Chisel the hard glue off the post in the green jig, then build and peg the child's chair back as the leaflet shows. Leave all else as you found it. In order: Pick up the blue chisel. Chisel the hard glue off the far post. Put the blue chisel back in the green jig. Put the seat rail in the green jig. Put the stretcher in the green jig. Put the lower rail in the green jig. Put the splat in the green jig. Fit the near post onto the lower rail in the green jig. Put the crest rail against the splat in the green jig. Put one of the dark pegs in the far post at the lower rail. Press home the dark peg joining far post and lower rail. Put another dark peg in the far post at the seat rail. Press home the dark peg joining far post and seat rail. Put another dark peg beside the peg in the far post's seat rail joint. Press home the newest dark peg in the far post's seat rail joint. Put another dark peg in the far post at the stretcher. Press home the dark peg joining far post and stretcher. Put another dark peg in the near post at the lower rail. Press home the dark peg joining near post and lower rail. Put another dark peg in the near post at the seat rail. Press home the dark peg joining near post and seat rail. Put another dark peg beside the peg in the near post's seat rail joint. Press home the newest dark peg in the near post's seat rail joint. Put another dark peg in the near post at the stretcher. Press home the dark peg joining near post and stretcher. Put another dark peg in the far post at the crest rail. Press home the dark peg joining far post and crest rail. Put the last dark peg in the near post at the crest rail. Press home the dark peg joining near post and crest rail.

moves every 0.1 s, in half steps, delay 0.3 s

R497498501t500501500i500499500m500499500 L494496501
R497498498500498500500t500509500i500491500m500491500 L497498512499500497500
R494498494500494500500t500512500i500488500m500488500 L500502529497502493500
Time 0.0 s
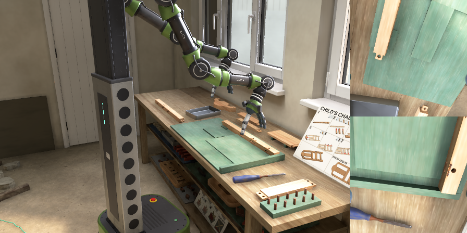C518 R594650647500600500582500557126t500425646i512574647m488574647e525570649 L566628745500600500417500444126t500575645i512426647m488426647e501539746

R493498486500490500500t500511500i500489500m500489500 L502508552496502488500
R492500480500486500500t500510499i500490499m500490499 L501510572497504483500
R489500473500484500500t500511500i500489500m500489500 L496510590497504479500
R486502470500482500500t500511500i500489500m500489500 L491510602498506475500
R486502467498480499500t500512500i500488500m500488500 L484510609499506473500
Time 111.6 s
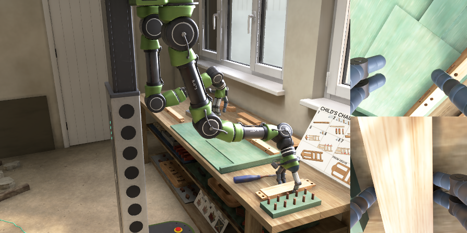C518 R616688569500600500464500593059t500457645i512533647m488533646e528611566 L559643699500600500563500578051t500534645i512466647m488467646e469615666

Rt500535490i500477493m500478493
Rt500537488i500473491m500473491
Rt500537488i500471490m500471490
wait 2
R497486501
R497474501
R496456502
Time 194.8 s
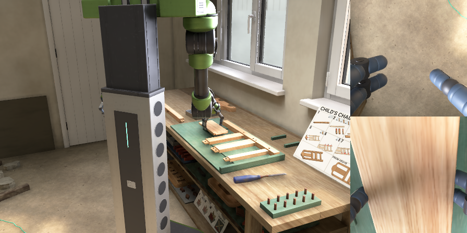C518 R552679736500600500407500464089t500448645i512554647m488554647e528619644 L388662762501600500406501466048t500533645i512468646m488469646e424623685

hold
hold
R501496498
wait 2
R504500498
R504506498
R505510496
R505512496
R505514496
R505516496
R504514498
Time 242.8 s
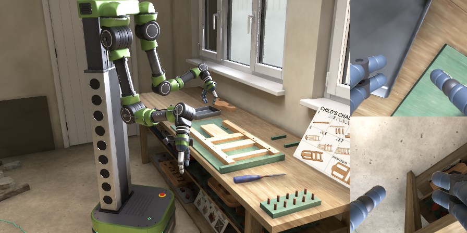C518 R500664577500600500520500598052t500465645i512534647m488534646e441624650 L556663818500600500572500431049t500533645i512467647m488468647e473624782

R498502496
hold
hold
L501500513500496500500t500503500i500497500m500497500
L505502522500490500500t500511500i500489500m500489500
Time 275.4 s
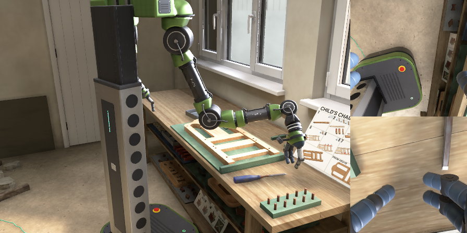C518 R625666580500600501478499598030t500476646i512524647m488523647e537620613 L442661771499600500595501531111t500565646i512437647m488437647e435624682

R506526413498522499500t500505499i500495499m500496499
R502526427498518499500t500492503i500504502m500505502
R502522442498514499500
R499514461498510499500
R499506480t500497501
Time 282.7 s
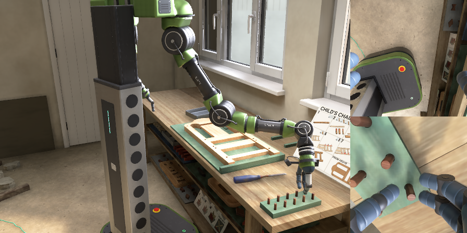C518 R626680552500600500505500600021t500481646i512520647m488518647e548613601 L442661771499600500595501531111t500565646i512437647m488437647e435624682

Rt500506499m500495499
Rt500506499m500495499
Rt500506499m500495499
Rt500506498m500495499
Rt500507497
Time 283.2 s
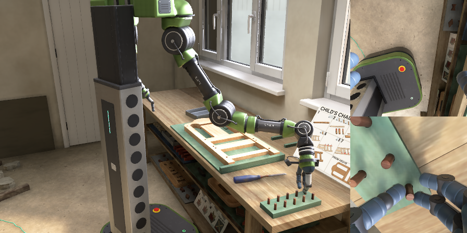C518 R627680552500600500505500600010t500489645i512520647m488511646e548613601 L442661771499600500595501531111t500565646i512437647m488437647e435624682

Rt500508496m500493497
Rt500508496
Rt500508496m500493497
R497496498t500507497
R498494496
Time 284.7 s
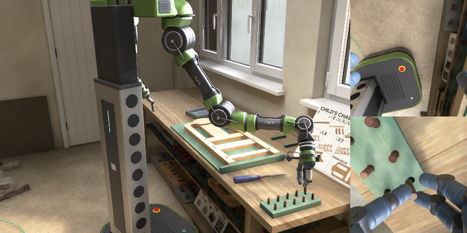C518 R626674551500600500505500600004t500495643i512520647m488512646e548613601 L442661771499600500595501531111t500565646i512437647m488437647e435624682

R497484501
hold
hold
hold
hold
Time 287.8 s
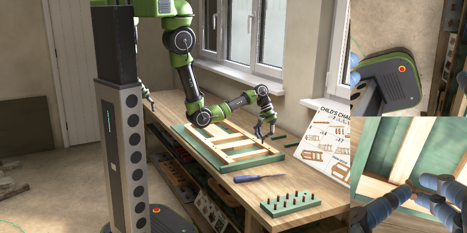C518 R608663654486599506422485561004t500495643i512520647m488512646e524624628 L442661771499600500595501531111t500565646i512437647m488437647e435624682

R474494624503468499500
R474496624503466499500
R476500625502466501500
R478504622500468500500
R483514613500470500500
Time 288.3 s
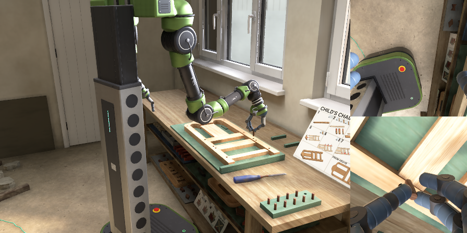C518 R603663680485599503410485541004t500495643i512520647m488512646e525622636 L442661771499600500595501531111t500565646i512437647m488437647e435624682

R487524604503472499500
R489526583503478499500
R490522563503482499500
R493514536
hold
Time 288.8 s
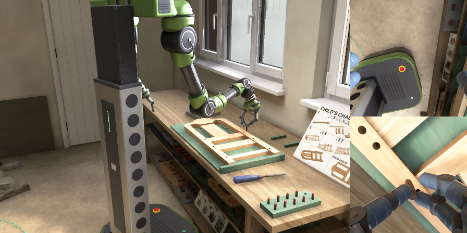C518 R599666704484599499403485519004t500495643i512520647m488512646e529619647 L442661771499600500595501531111t500565646i512437647m488437647e435624682

hold
R498498499
hold
hold
hold
hold
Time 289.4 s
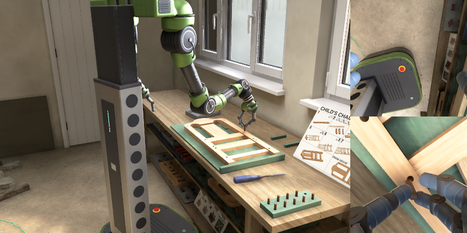C518 R598668711485599499402485513004t500495643i512520647m488512646e530617651 L442661771499600500595501531111t500565646i512437647m488437647e435624682

R501500496
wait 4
R497498501
R496500502
R493502503
R493504503
R492504502
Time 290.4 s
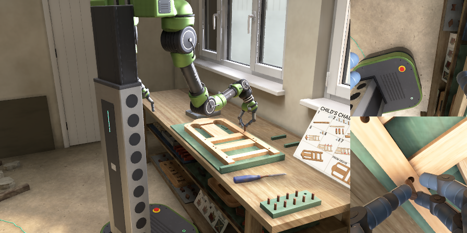C518 R598668711485599499402485513004t500495643i512520647m488512646e530617650 L442661771499600500595501531111t500565646i512437647m488437647e435624682

R492504502
R493504500
R494502501
hold
hold
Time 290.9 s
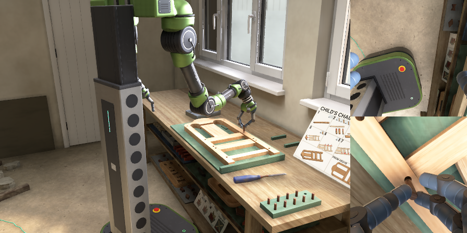C518 R597669711485599499402485513004t500495643i512520647m488512646e530617650 L442661771499600500595501531111t500565646i512437647m488437647e435624682

hold
R499500497
hold
R499502497
R501504498
R501504498
R501504498
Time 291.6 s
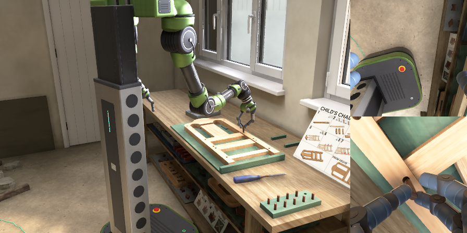C518 R596670712485599499402485513004t500495643i512520647m488512646e529617650 L442661771499600500595501531111t500565646i512437647m488437647e435624682

R498506499
R497508498
R497510498
R499510497
R498508499
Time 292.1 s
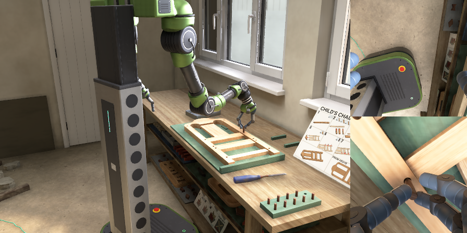C518 R597671712485599499402485513004t500495643i512520647m488512646e530617650 L442661771499600500595501531111t500565646i512437647m488437647e435624682

R500506500
hold
hold
hold
R498500499
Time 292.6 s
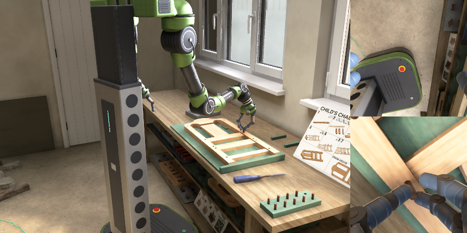C518 R596673711485599499402485513004t500495643i512520647m488512646e529617650 L442661771499600500595501531111t500565646i512437647m488437647e435624682

R498502499
R498504499
R499508497
R499510497
R499510497
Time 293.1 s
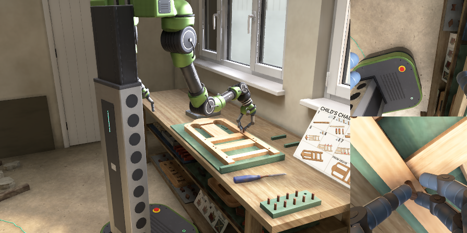C518 R596674712485599499402485513004t500495643i512520647m488512646e530617650 L442661771499600500595501531111t500565646i512437647m488437647e435624682

R499510497
R498508499
R500508500
R500508500
hold
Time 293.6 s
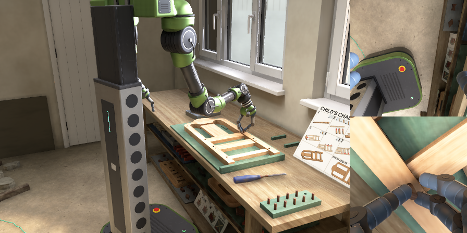C518 R596676711485599499402485513004t500495643i512520647m488512646e529617650 L442661771499600500595501531111t500565646i512437647m488437647e435624682

hold
hold
R498502499t500499501m500494498
R497500498t500499500m500498499
Ri500501500m500501500
R498498499t500499499i500503500m500502500
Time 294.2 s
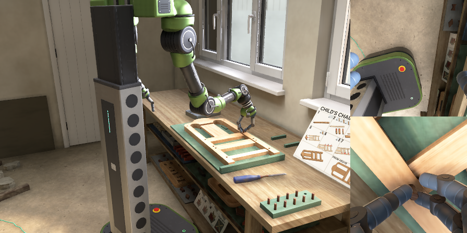C518 R597677712485599499402485513003t500496643i512520647m488513646e530617650 L442661771499600500595501531111t500565646i512437647m488437647e435624682

R498494499t500498500i500504500m500504500
R498488499t500496500i500505500m500504500
R499482497t500488501m500506500
R499478497t500488502i500501500m500504500
R497476498499500497500i500497500
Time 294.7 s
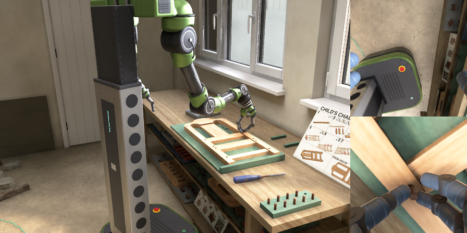C518 R597677712485599499402485513008t500493643i512522647m488515647e530617650 L442661771499600500595501531111t500565646i512437647m488437647e435624682

R493476500499500494500t500495501i500495500
R483482503500500488500i500495500
R477488506501500484500
R472492506502500482500
R474494507502500482500
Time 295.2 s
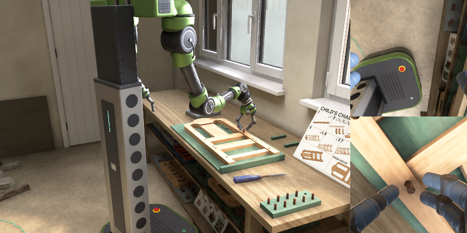C518 R596672711486599499402486513024t500480645i512523647m488520647e529618650 L442661771499600500595501531111t500565646i512437647m488437647e435624682

R480498506502500487500
R485500505501500491500
hold
hold
hold
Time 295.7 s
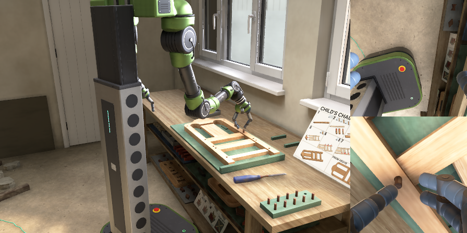C518 R592671713498600500401498513024t500479645i512520647m488520647e523620647 L442661771499600500595501531111t500565646i512437647m488437647e435624682

hold
R498500499
R498502499
R498504499
R497506498
R497508498
R498508499
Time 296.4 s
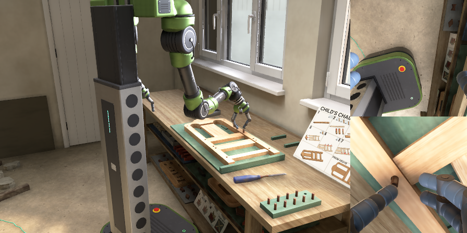C518 R591671713499600500401499513024t500479645i512520647m488520647e522621647 L442661771499600500595501531111t500565646i512437647m488437647e435624682

R498508499
R498510499t500499501
R497510498500500500500
R497512498
hold
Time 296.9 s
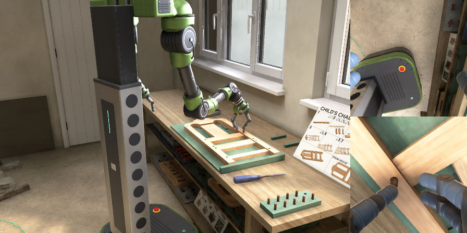C518 R591672713500600500401500513023t500479645i512520647m488520647e522621647 L442661771499600500595501531111t500565646i512437647m488437647e435624682

R497510498
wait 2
R497512498
R497514498t500499501
R497516498t500499502
R497518498
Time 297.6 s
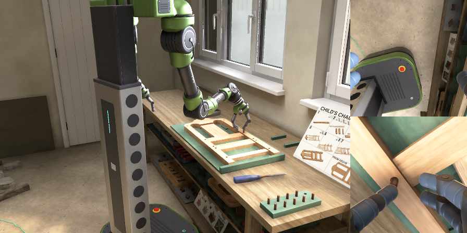C518 R591673714501600500401501513023t500479645i512520647m488520647e522621647 L442661771499600500595501531111t500565646i512437647m488437647e435624682

Rt500498502
hold
Rt500498501
hold
hold
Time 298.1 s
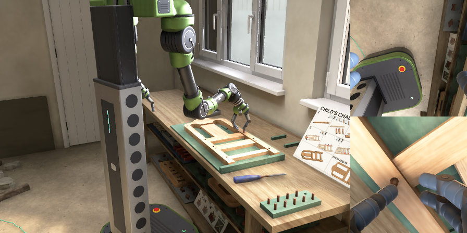C518 R591673714501600500401501513023t500479646i512520647m488520647e522621647 L442661771499600500595501531111t500565646i512437647m488437647e435624682

hold
R497512498
R495514497t500498500
R495516497
R495518497
R495518497
R495518497
R496520495
hold
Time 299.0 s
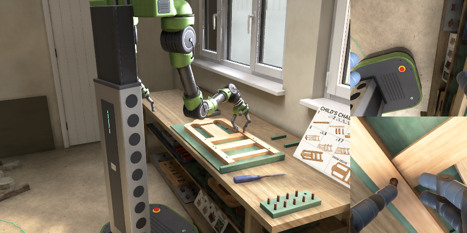C518 R591674714501600500401501513024t500479645i512520647m488520647e522621647 L442661771499600500595501531111t500565646i512437647m488437647e435624682

Rt500498502
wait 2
R495522497
R495524497
R495526497t500498503
R495528497
Rt500497503
hold
R493530496
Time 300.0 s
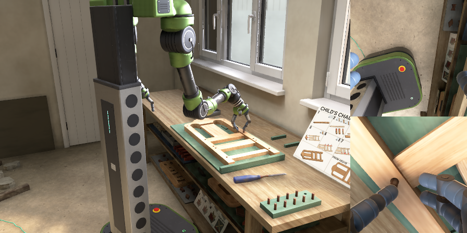C518 R591674714502600500401502513023t500480645i512520647m488520647e521621647 L442661771499600500595501531111t500565646i512437647m488437647e435624682

Rt500496502
hold
Rt500495502
hold
R493532496
hold
R495534497
R496536495
Rt500496503
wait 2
R493538496
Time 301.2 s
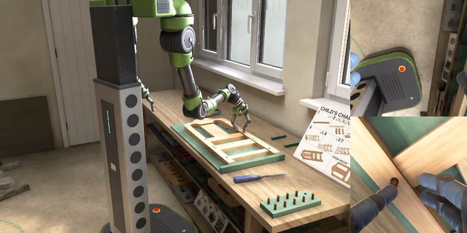C518 R591674714503600500401503513024t500479645i512520647m488520647e521621647 L441661771499600500595501531111t500565646i512437647m488437647e435624682

R493540496
R493544496t500494503
hold
R493546496
Rt500493504
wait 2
R493540496
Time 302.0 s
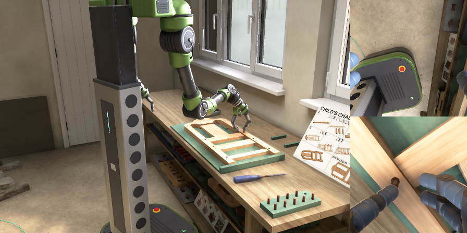C518 R591674714504600500401504513023t500480645i512520647m488520647e521621647 L441661771500600500595500531111t500565646i512437647m488437647e435624682

R493534496t500492504
R493526496
R495518497t500492504
R498508496
R499500494
R501492496
R503486495503500507500t500495501
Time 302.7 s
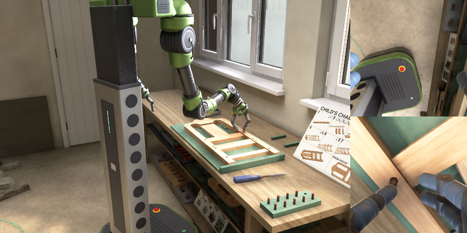C518 R591674714503600500401503513025t500478646i512520647m488520647e521621647 L441661771499600500595501531111t500565646i512437647m488437647e435624682

R510484492505500508500t500499499
R517484489506500509500t500505497
R520488487506500509500t500506497
R522492488507500507500
R519494489507500507500
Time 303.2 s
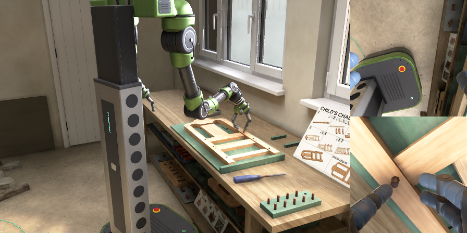C518 R591672713498600501401498513029t500474648i512520647m488520647e522621646 L442661771499600500595501531111t500565646i512437647m488437647e435624682

R515496491506500506500
R509496494
hold
hold
R499500497
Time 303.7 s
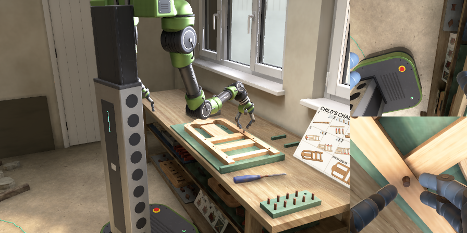C518 R596670711493600506401492513024t500479645i512520647m488520647e525620646 L442661771499600500595501531111t500565646i512437647m488437647e435624682

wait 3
R498504499
R498508499
R498512499
R498516499
R498518499
R498522499
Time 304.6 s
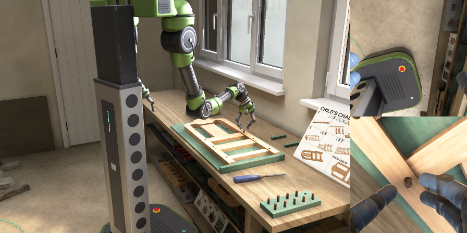C518 R596671711493600506401492513024t500479645i512520647m488520647e525620646 L442661771499600500595501531111t500565646i512437647m488437647e435624682

R497520501
R497518501
R497516501
R498512499
hold
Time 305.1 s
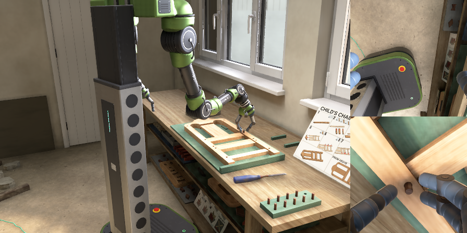C518 R596674711493600506401492513024t500479645i512520647m488520647e525620646 L442661771499600500595501531111t500565646i512437647m488437647e435624682

R497504498
hold
hold
Rm500499500
hold
hold
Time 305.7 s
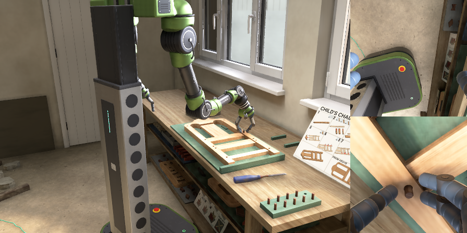C518 R596677711493600506401493513023t500479645i512520647m488520647e525620646 L442661771499600500595501531111t500565646i512437647m488437647e435624682

Rm500499500
Rm500499500
Rm500499500
Rm500499500
Rm500499500
Rm500499500
Rm500499500
Rm500499500
Rm500499500
Rm500499500
Rm500498500
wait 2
Rm500498500
R497502498
R497500498m500498500
Rm500498500
R498498499m500498500
Rm500497499
hold
Rm500497499
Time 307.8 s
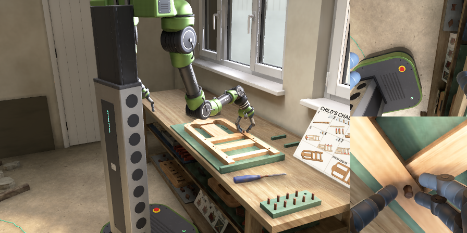C518 R595677711493600506401492513020t500479645i512520647m488512646e525620646 L442661771499600500595501531111t500565646i512437647m488437647e435624682

hold
Rm500498500
Rm500498500
hold
Rm500497499
Rm500496499
R501496498m500496498
Rm500495498
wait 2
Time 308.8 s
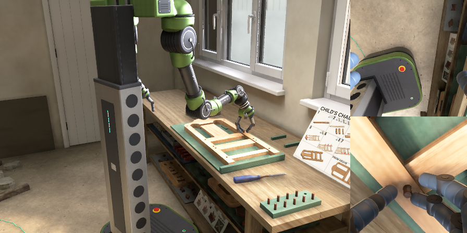C518 R595677711493600506401492513018t500479645i512520647m488508645e525620646 L442661771499600500595501531111t500565646i512437647m488437647e435624682

hold
Rt500502501
hold
Rt500502501
Rt500503500
Rt500503500m500497499
Rt500504500
Rt500504500
Rt500504499
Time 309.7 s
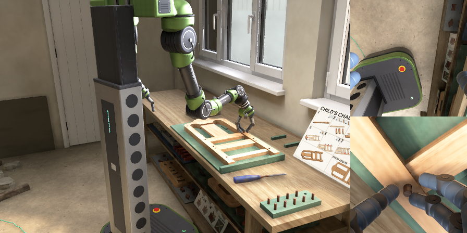C518 R596676711493600506401492513015t500481646i512520647m488507645e525620646 L442661771499600500595501531111t500565646i512437647m488437647e435624682

Rt500505499
Rt500505499
hold
Rt500505498
Rt500506498m500496499
Rm500496498
Rt500506497
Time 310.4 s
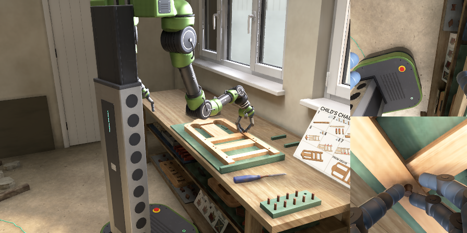C518 R596676711493600506401492513009t500487646i512520647m488507645e525620646 L442661771499600500595501531111t500565646i512437647m488437647e435624682

hold
R498498499
R498496499
hold
R498496499
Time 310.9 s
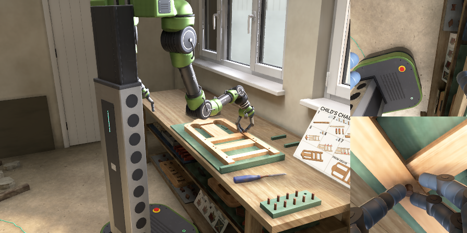C518 R596676711493600506401492513008t500489645i512520647m488508645e525620646 L442661771499600500595501531111t500565646i512437647m488437647e435624682

R498496499
hold
R497498498t500502501m500497500
hold
hold
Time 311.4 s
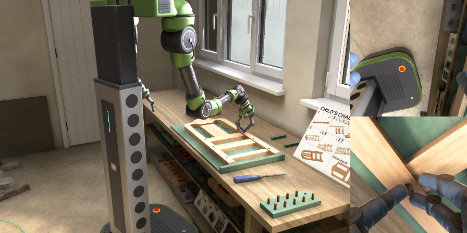C518 R596676711493600506401492513006t500490644i512520647m488507645e525620646 L442661771499600500595501531111t500565646i512437647m488437647e435624682

Rt500503500m500497499
Rt500505498m500496498
Rt500506497
Rt500505498m500497499
Rt500501500m500499500
R498500499t500498501i500501500m500501500
R498498499t500497501i500503500m500502500
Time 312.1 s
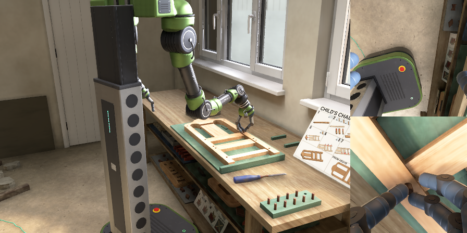C518 R596675711493600506401492513004t500491645i512520647m488506645e525620646 L442661771499600500595501531111t500565646i512437647m488437647e435624682

R498494499t500496500i500504500m500504500
R500488500t500495500i500505500m500505500
R500482500t500488500i500506500m500511501
R501478498t500491500i500502500
R498478496i500499500m500508501
R498480496t500499499i500495500
R498484499i500494500
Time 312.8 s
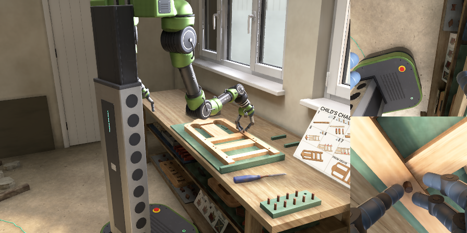C518 R596674711493600506401492513017t500484646i512525647m488512646e525620646 L442661771499600500595501531111t500565646i512437647m488437647e435624682

hold
hold
hold
hold
R502492482500504500500
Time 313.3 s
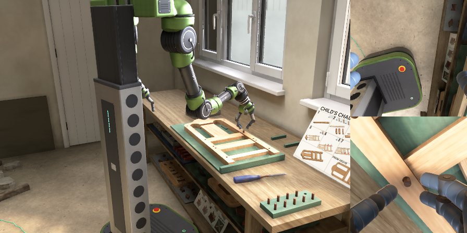C518 R595670711493600506401492513024t500479645i512521647m488520647e525620646 L442661771499600500595501531111t500565646i512437647m488437647e435624682

R505486460500508500500
R511480433502514501500
R514478413502520501500
R516484396500524500500
R518492388500528500500
R521498380498530499500
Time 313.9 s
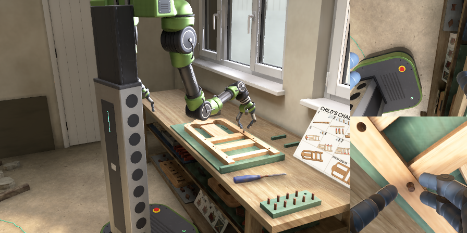C518 R596669708493600506402492516024t500479645i512520647m488520647e524621643 L442661771499600500595501531111t500565646i512437647m488437647e435624682

R522498376500530500500
R524498372500530500500
R524500372499530502500
R524502372497530501500
R524502375498530499500
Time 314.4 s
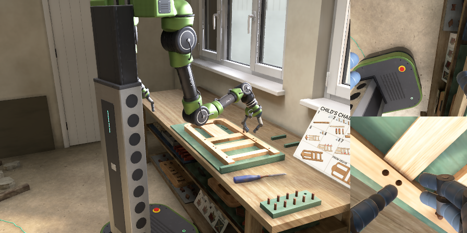C518 R601667683494599508407492536024t500479645i512520647m488520647e520624633 L442661771499600500595501531111t500565646i512437647m488437647e435624682

R524502375498530499500
R527500379498530499500
R525500378498530499500
R522500378498530499500
R522498378498530499500
